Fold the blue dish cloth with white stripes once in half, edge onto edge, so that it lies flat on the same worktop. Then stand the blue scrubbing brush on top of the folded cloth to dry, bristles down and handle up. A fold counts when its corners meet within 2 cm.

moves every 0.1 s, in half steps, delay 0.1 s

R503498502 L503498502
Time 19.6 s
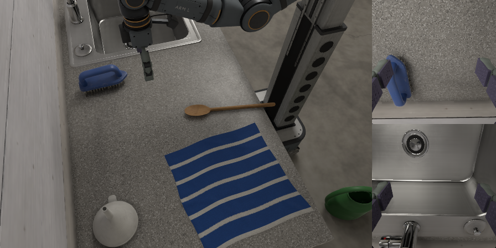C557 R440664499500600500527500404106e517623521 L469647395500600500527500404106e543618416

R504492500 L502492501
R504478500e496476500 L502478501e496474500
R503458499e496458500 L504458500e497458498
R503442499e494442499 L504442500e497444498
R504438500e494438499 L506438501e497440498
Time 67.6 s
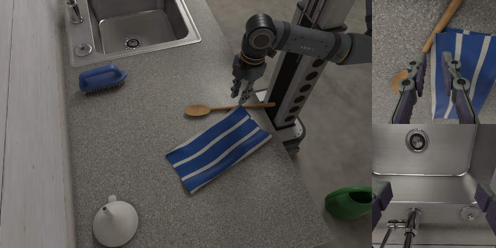C557 R440650499500600500527500404106e517609521 L538671385492600494562500422021e623624388

hold
L509498505
hold
hold
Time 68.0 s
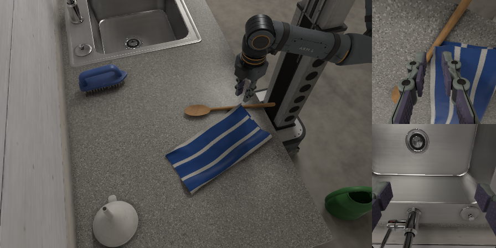C557 R440650499500600500527500404106e517609521 L542671388499600500563500422021e623624388

L500516500
L498532499501500498500
L499542497
L498540499
L500534500
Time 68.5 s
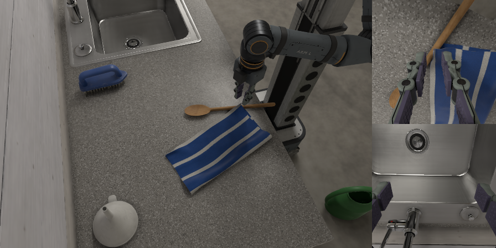C557 R440650499500600500527500404106e517609521 L541676388500600500563500423021e622627391

L502524501
L502514501
hold
L502500501
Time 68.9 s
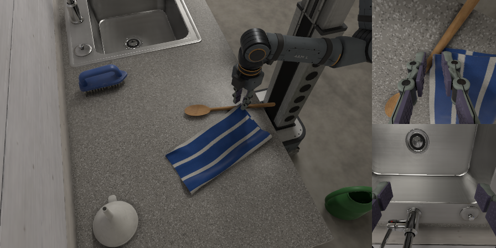C557 R440650499500600500527500404106e517609521 L541681387500600500563500422021e622630394

L502498501498500499479
hold
hold
hold
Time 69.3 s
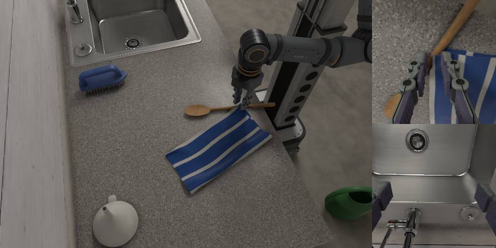C557 R440650499500600500527500404106e517609521 L541681387501600500563500423015e622630395

hold
hold
hold
L507496497500504500500
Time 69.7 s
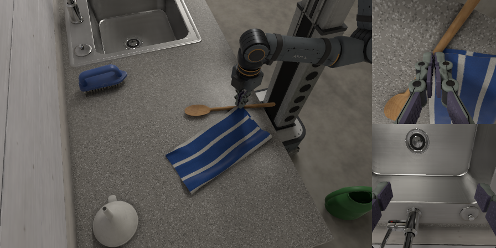C557 R440650499500600500527500404106e517609521 L541681387501600500563499423002e622630395

L509494494500506500500
L513492487500510500500
L517494484502510501500
L518496483502510501500
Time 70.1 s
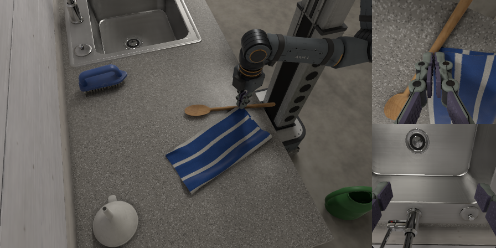C557 R440650499500600500527500404106e517609521 L542680386501600500561499421002e623629393

L517500484500510500500
L512500488500508500500
L510502492500506500500
hold
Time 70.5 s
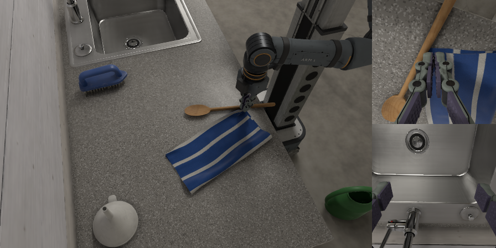C557 R440650499500600500527500404106e517609521 L544680383501600500556500417002e625624388

hold
hold
hold
L502496501499500502513
hold
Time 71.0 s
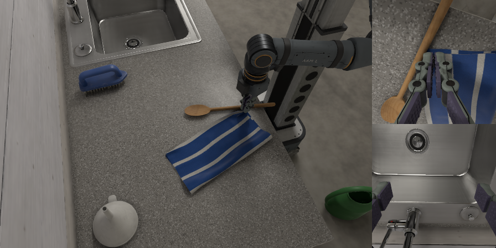C557 R440650499500600500527500404106e517609521 L545681383501600500555500417002e626623387

hold
hold
hold
hold
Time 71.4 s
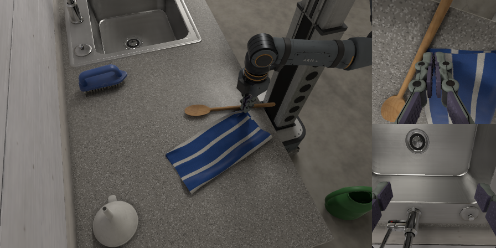C557 R440650499500600500527500404106e517609521 L545681383500600500555500417002e626623387

hold
hold
L502492501
L503482502
